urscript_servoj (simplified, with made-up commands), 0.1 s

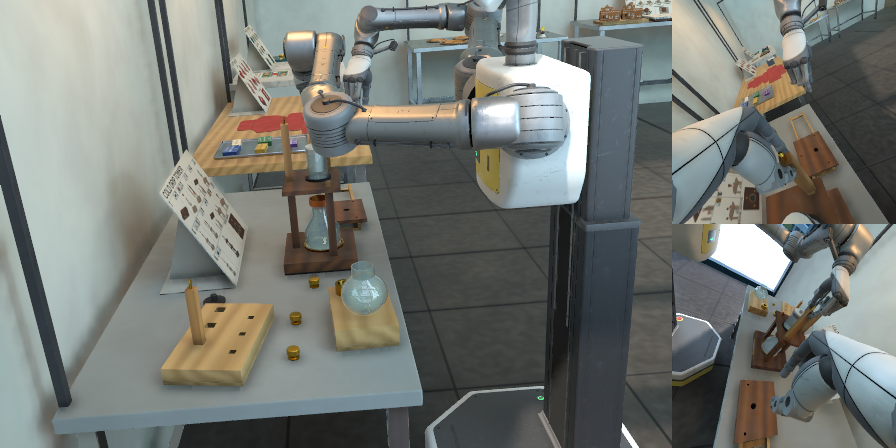R joints 86 127 -83 110 143 -75 -66, 363 -561 343, 0 0 -100, 45 89 0, 18, tips 15 27 134, 17 75 135, 7 47 80, -11 44 71. L joints 92 1 -50 83 83 -72 16, 479 -340 365, -16 -5 -99, -12 99 -4, 6, tips 16 -34 134, 18 -64 135, 7 -48 67, -11 -47 60. Torso joints 656. Base. Camera 456 1425 727, 1 -94 -35, -100 2 -7
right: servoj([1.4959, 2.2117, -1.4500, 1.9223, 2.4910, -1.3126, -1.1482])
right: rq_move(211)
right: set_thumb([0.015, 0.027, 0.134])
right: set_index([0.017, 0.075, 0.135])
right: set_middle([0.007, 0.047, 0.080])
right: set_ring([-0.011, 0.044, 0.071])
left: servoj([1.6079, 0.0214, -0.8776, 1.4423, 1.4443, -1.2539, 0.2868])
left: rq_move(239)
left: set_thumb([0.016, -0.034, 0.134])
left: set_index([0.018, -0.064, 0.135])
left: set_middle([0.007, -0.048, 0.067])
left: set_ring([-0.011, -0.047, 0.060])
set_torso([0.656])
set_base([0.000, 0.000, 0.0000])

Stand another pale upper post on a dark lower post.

right: set_thumb([0.014, 0.027, 0.134])
right: set_index([0.016, 0.075, 0.135])
right: set_ring([-0.011, 0.043, 0.071])
left: servoj([1.6085, 0.0221, -0.8764, 1.4443, 1.4452, -1.2550, 0.2884])
left: rq_move(237)
left: set_thumb([0.016, -0.033, 0.134])
left: set_index([0.018, -0.065, 0.135])
set_base([0.000, 0.000, -0.0002])
